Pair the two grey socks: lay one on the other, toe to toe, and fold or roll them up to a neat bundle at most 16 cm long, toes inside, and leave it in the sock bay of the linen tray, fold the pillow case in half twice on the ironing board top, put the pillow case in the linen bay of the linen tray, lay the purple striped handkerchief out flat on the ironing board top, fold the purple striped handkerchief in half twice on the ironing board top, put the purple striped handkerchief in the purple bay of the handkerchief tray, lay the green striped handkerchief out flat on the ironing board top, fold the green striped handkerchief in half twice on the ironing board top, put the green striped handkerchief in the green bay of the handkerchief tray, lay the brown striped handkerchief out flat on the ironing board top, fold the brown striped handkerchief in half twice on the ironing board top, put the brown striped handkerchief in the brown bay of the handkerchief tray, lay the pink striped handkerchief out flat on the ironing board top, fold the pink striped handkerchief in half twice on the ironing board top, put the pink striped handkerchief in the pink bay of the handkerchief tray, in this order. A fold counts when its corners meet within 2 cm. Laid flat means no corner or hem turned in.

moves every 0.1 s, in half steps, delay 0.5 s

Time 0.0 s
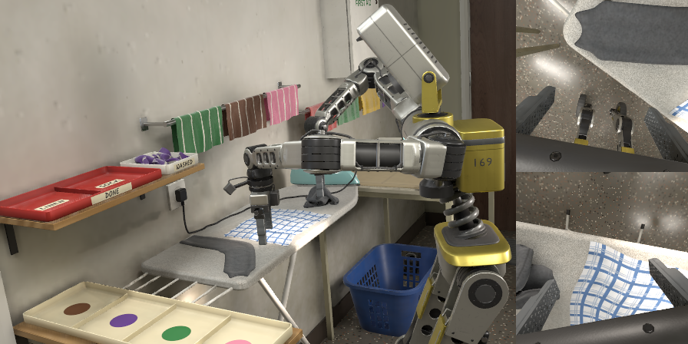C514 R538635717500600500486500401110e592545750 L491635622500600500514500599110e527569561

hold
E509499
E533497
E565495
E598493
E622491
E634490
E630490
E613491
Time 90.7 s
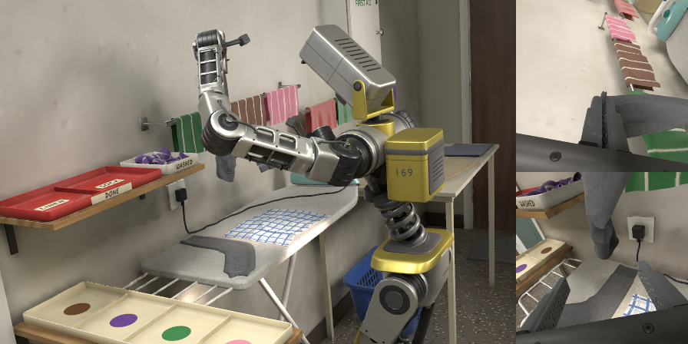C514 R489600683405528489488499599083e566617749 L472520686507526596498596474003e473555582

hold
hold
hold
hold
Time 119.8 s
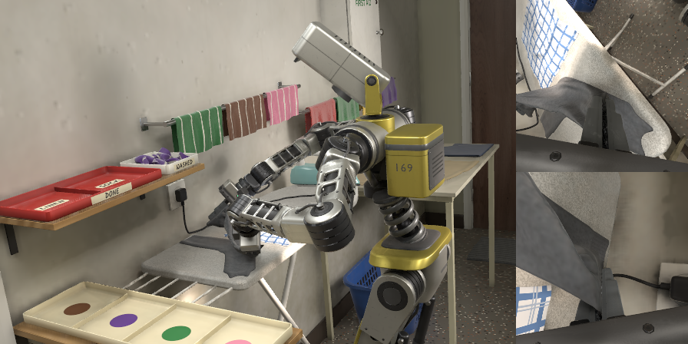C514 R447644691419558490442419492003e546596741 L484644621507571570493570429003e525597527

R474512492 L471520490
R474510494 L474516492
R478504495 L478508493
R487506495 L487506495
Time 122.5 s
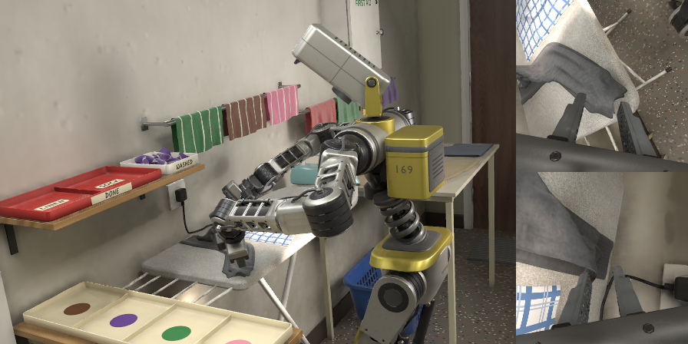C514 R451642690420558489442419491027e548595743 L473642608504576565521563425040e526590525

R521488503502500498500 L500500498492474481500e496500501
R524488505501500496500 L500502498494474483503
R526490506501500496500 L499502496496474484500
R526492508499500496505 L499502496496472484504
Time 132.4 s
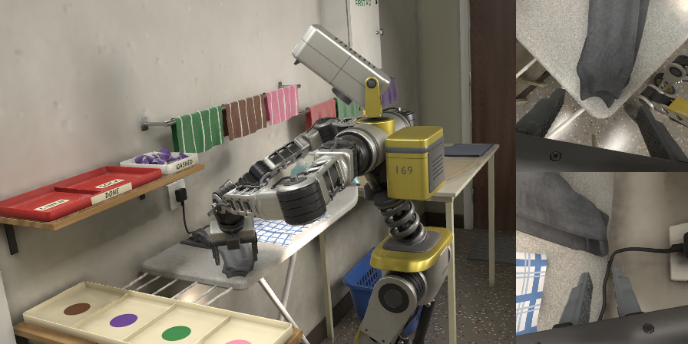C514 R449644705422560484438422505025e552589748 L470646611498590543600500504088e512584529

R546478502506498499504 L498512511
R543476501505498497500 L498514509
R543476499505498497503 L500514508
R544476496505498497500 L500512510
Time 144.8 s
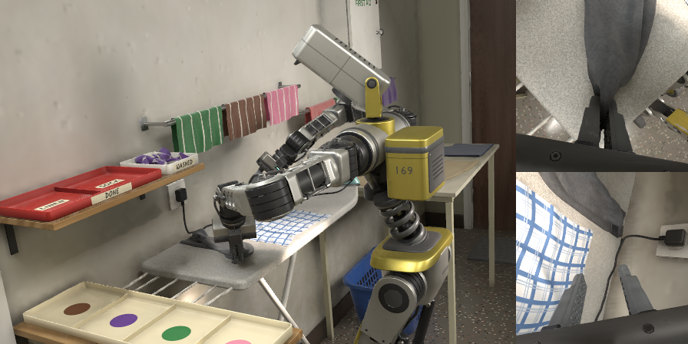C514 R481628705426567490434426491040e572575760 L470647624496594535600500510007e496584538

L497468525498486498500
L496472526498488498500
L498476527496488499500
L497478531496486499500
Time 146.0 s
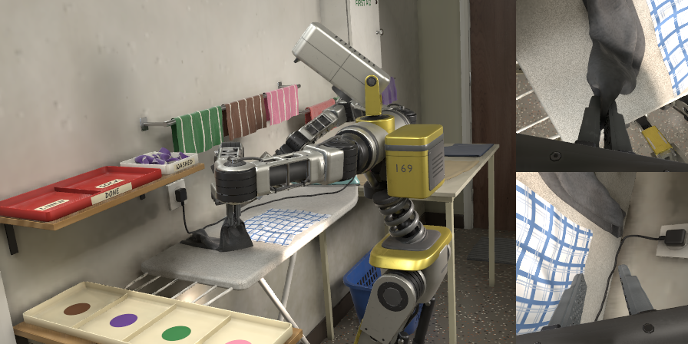C514 R481628705426567490434426491040e572575760 L469629641491597523594500535007e478578557

hold
hold
hold
hold
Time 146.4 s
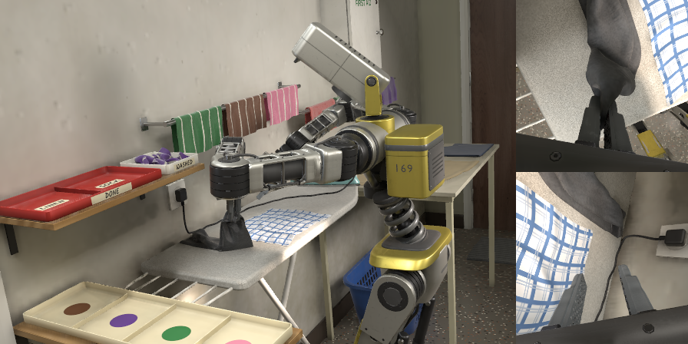C514 R481628705426567490434426491040e572575760 L469628644490597522592501538007e476577560

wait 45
L501502512503494503500e497492507
L501502524508490508500
L500500535511486512500
R500498500 L497502542511480514500
L494502546512480516500
L490500547514480515500
L488502546514480515500
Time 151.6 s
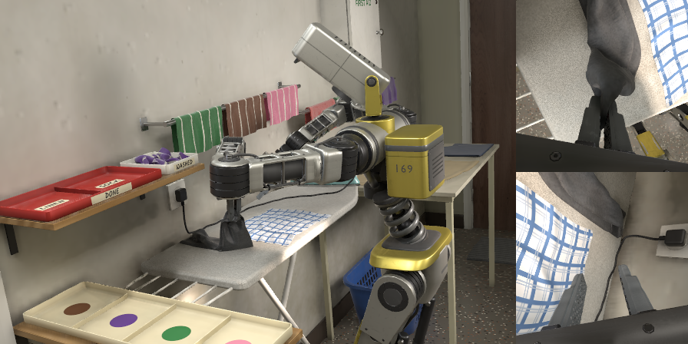C514 R481628705426567490434426491040e572576760 L470628646488596523591502541007e476576561

L483502543514482515500
L479502542512482516500
L476504540509480512500
L477508536504480509500
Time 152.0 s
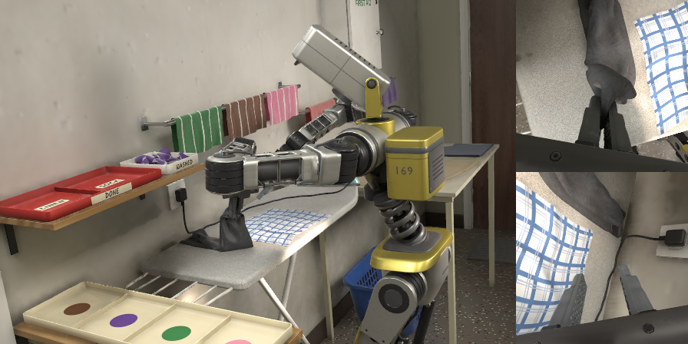C514 R481628705426567490434426491040e572575760 L469628655474592529584507553007e472576569

L478512530499482506500
L478516528497484503500
L476518528497484503500
L476520528497484503500
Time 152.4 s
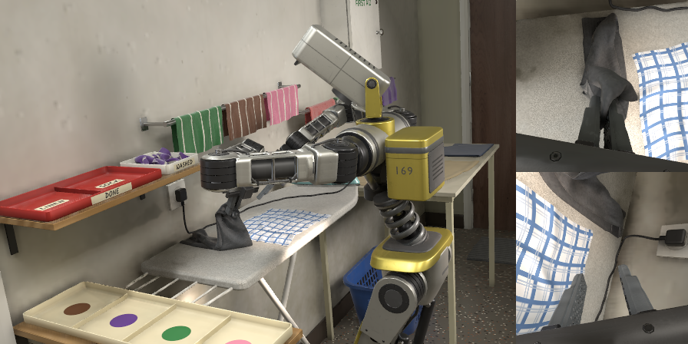C514 R481628705426567490434426491040e572575760 L465629665459585532574511566007e468577579

L475522524498484502500
L472524523498486502500
L472526523496488501500
L472526521496492501500e501506531
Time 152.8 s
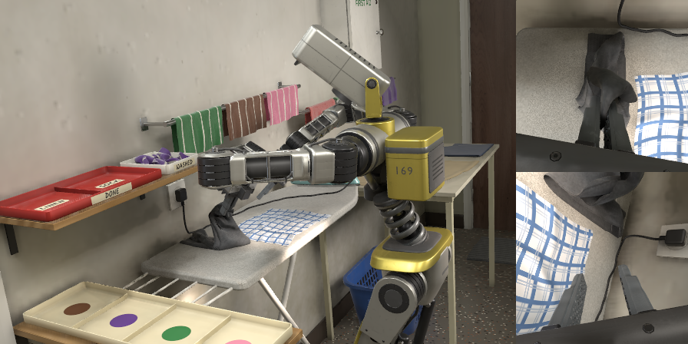C514 R481628705426567490434426491040e572575760 L459632672452584526564514575007e466578590

L471526519498498498500
L473526516498500498500
L476528514498498498500
L484526512498500498500
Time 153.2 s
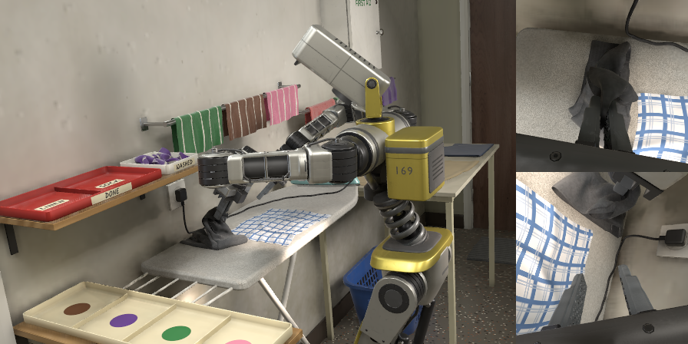C514 R481628705426567490434426491040e572575760 L453637677448583518555517582007e466581599

L489520507498500498500
L495510503
hold
hold
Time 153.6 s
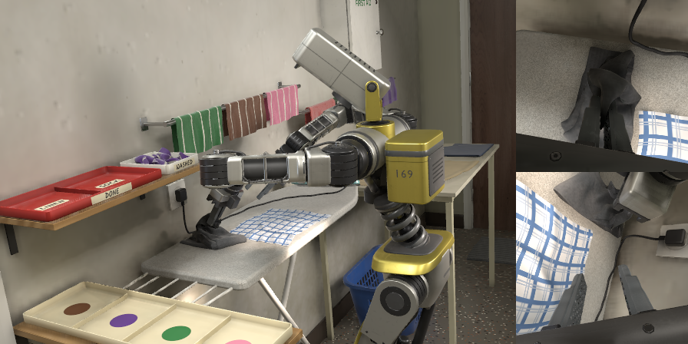C514 R481627705426567490434426491040e572576760 L447643681448584514553518583007e466583604

hold
L505500495
L510502492
L516504488
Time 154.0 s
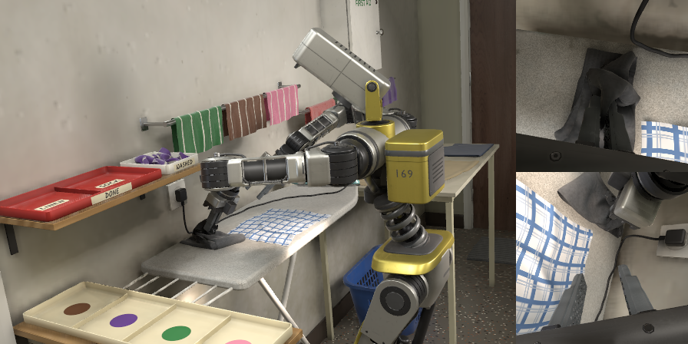C514 R481628705426567490434426491040e572576760 L445647683449585513553519583007e466585606

L519506485
L519506483
L517506484
L514506489
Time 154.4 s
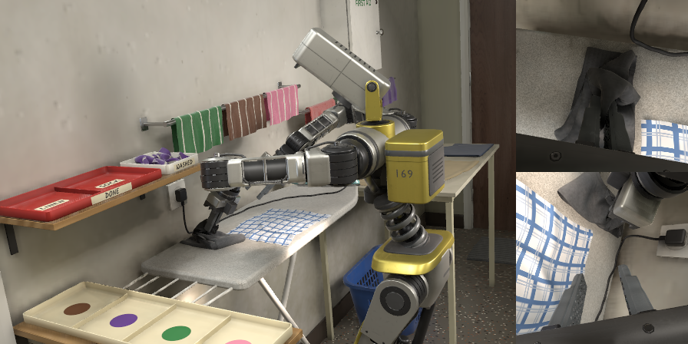C514 R481628705426567490434426491040e572576760 L446647682449585513553519583007e466585605

L508504492
hold
L502500500
hold
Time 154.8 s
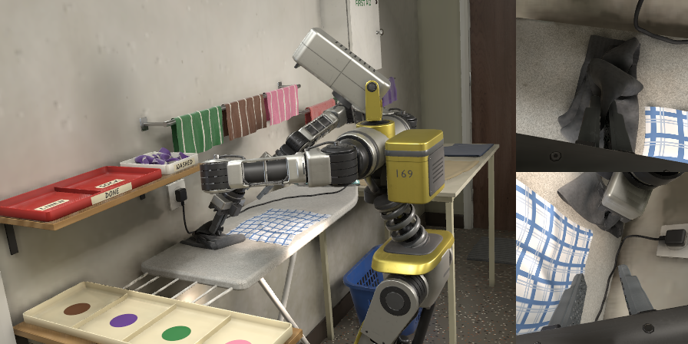C514 R481628705426567490434426491040e572576760 L450648679449585513553519583007e466586602

hold
L500502498500500500513
L498502498500500500540
L500502498500500500540
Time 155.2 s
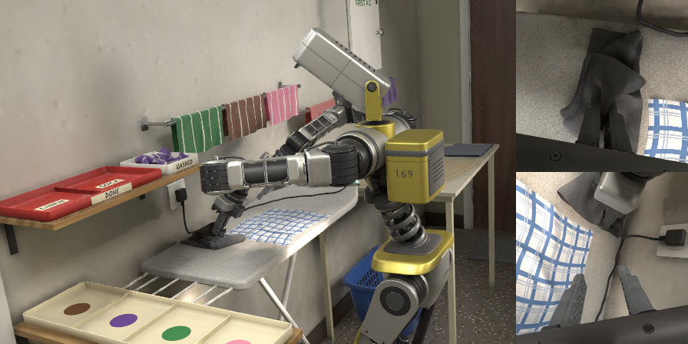C514 R481628705426567490434426491040e572576760 L452649678449585513553519583007e466586601

L504496499500500500526
L507474496
L513450493500500500504
L520444489502500500500e501468487
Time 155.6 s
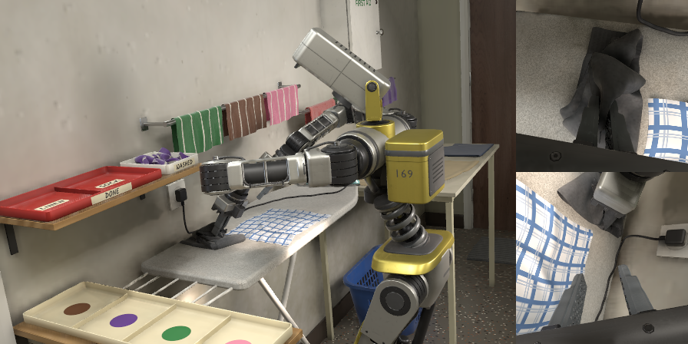C514 R481628705426567490434426491040e572576760 L452649677449585513553519583040e466586601

L526448486503502497500
L531460473505506495500
L532472460507510494500
L532482452509510494500
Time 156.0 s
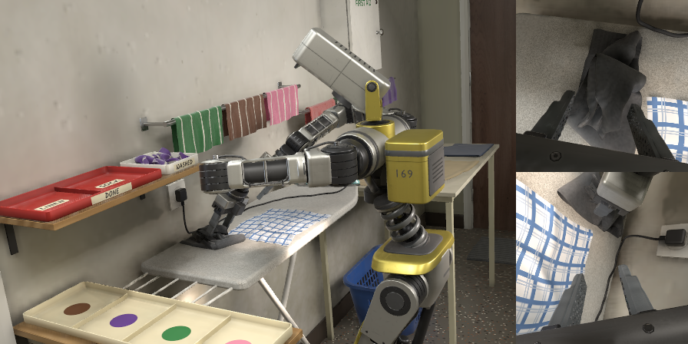C514 R481628705426567490434426491040e572576760 L453643677449585513553519583070e466584600

L531486448506510492500
L528490444506508492500
L526490441507508494500e521498419
L525494439507508494500
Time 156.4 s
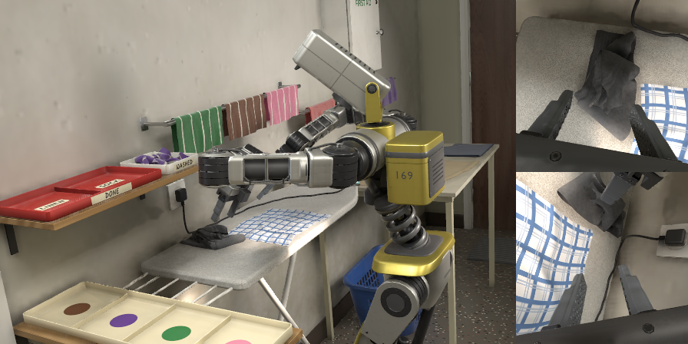C514 R481628705426567490434426491040e572577760 L460634671452586519557514581070e466579591

L525496437507508494500
L523496437505512493500
L519492438501516494500
L517492437496518493500
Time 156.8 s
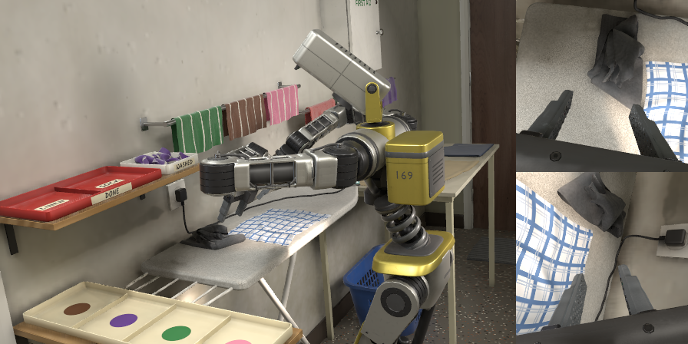C514 R481628705426567490434426491040e572576760 L466631658458587527563506577070e470579574

L515492437492520492500
L510494436490522492500
L507496433490524492500e563518443
L507498431490524492500
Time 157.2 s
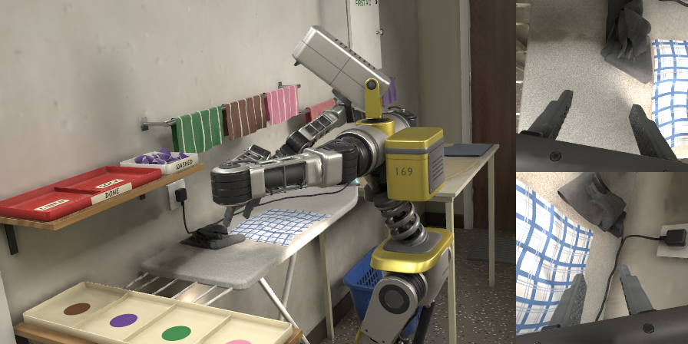C514 R481628705426567490434426491040e572576760 L471630644465587534570501571070e480581554

L504498436490522494500
L499498451491518496500
L495500468493512497500
L496502484498506498500e511510493
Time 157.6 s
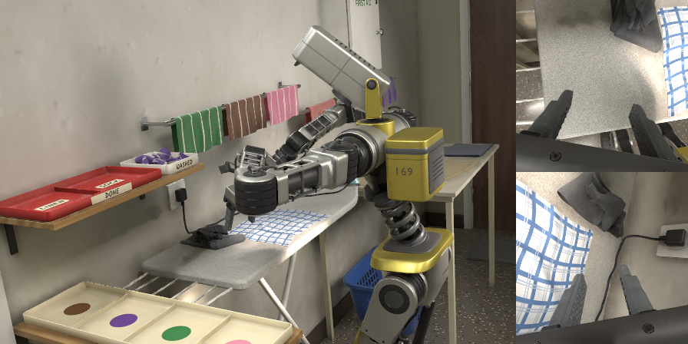C514 R481628705426567490434426491040e572576760 L474629630476591533581500559070e494583540

L499502494
hold
hold
L500500516500496500504
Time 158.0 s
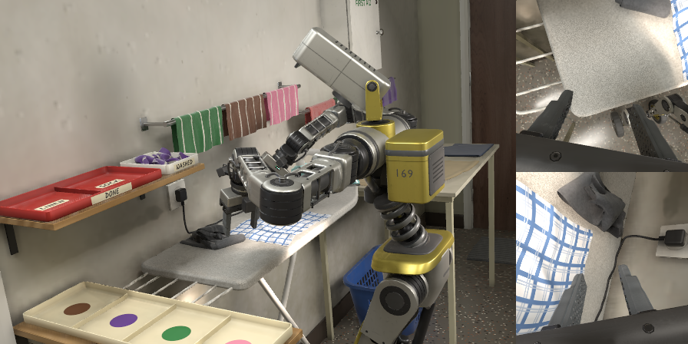C514 R481628705426567490434426491040e572576760 L474628619483594531588500547070e503585533

L499502533502490502500
L499502551503486503500
L498500562505482505500e438480545
L495502567505480505500
